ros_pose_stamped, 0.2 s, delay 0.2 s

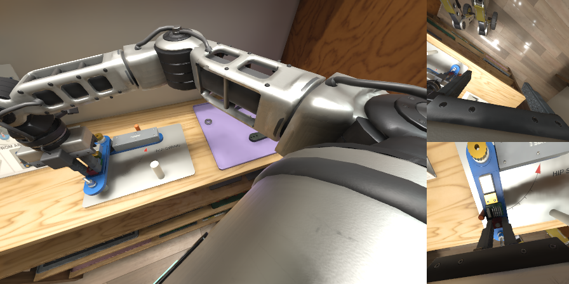R 463 58 86, 0 0 -100, -38 -92 0, 19. L 300 310 353, 0 0 -100, 0 100 0, 110. Base. Head -42 50. Camera 97 -52 434, 48 -43 -77, -67 -74 0
right_pose: {position: {x: 0.4630, y: 0.0576, z: 0.0864}, orientation: {x: 0.981, y: -0.194, z: 0.001, w: 0.002}}
right_gripper: {position: 0.0189}
left_pose: {position: {x: 0.2998, y: 0.3099, z: 0.3534}, orientation: {x: -0.001, y: 1.000, z: 0.000, w: 0.000}}
left_gripper: {position: 0.1100}
base: {forward: 0.0000, left: 0.0000, turn_left: 0.000}
head: {pan: -0.734, tilt: 0.873}

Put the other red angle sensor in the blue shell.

right_pose: {position: {x: 0.4636, y: 0.0583, z: 0.0819}, orientation: {x: 0.981, y: -0.194, z: 0.001, w: 0.002}}
right_gripper: {position: 0.0004}
head: {pan: -0.733, tilt: 0.872}
